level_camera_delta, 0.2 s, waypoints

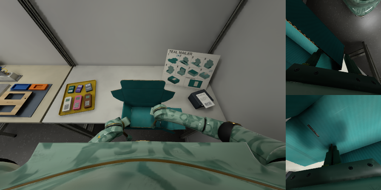R 113 670 272, 10 93 36, -96 0 28, 2. L -127 650 195, 3 92 40, -85 23 -47, 72. Base. Head 0 57. Camera 1548, 0 84 54, 100 0 0

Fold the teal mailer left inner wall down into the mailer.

R500508500500500500498 L495500534499533523499 B500500500 E499499
